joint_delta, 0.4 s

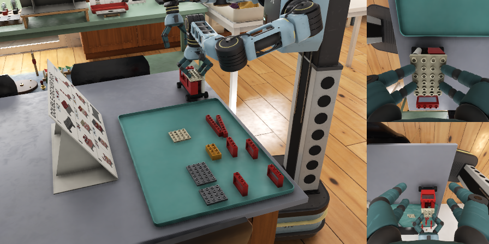R joints 59 57 -52 98 -86 95 23, 470 -241 918, -8 34 -94, -97 -22 0, 80, tips 19 -48 131, 19 48 131, -19 48 131, -19 -48 131. L joints 72 18 -82 99 -107 94 91, 416 -3 860, 1 -1 -100, 98 21 1, 41, tips 19 29 114, 19 -28 113, -19 -28 113, -19 29 114. Torso joints 652. Base. Camera 574 1417 1510, -6 -85 -52, -100 9 -3

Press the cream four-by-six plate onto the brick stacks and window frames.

R502497499495499502498501t500500500i500500500m500500500r500500500 L490500490491490487493485t500495498i500507498m500507497r500492497 B500500500
